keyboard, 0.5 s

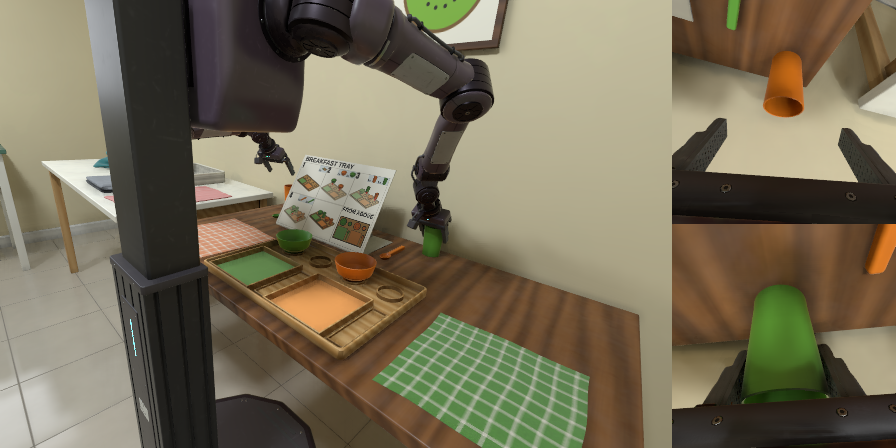R 353 351 1006, 38 82 42, -74 0 67, 64. L -225 234 1408, 30 77 57, -89 1 45, 110. Base. Camera 415, 2 31 95, 100 -7 0

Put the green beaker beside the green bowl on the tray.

R> a1 r12 s2 x10
